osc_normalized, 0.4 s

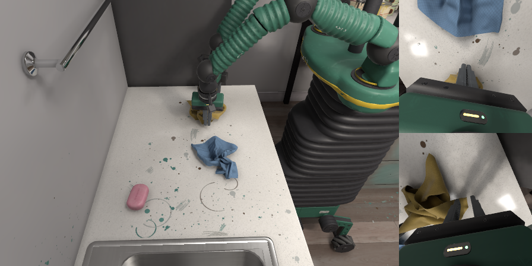R 540 -62 929, 0 0 -100, -39 -92 0, 31. L 588 121 950, -2 -23 -97, 99 -12 1, 2. Base. Camera 643 957 1642, -2 -74 -67, -100 3 0

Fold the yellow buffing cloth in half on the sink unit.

[0.002, 0.001, -0.028, 0.000, 0.000, 0.000, 0.44, 0.000, 0.000, 0.000, 0.000, 0.000, 0.000, 0.99, 0.000, 0.000, 0.000]
